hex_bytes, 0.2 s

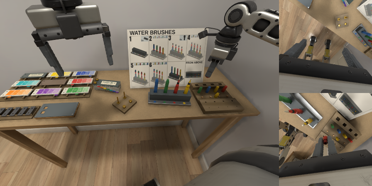R 296 284 405, 0 100 0, 59 0 80, 14. L -135 154 256, 0 100 0, 91 0 41, 110. Camera 447, 0 71 71, 100 0 0

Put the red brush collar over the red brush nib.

9377097808047FE642FFF800800800800800800000
